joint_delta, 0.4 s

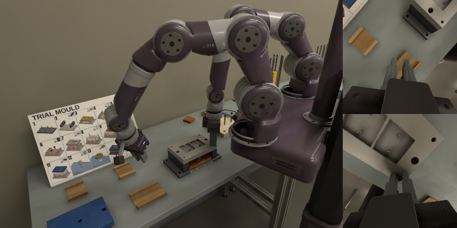R joints -42 32 35 106 0 8 8, 295 22 95, 0 0 -100, 55 -83 0, 14. L joints 37 17 63 68 32 46 -135, 393 335 148, 12 -39 -91, -96 -30 0, 14. Torso joints 851. Base. Camera -158 729 644, 63 -64 -44, -73 -68 -5

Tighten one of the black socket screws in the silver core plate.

R501500501497502503041500 B500500500
